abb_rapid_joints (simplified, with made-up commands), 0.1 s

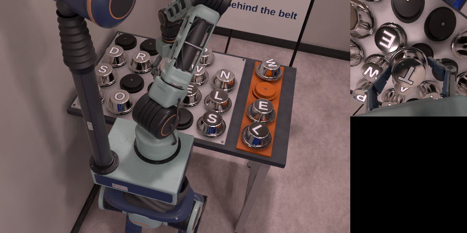R joints 27 37 47 117 -41 44 1, 450 81 80, 0 -1 -100, -70 72 0, 116. Torso joints 359. Base. Camera -604 -212 1127, 62 15 -77, 27 -96 3
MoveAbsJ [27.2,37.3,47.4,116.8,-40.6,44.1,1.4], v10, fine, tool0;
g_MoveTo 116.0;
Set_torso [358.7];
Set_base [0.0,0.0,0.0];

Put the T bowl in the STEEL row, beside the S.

MoveAbsJ [18.2,37.6,47.5,116.2,-40.9,44.1,11.3], v400, fine, tool0;
g_MoveTo 108.5;
Set_base [-0.2,0.0,0.0];
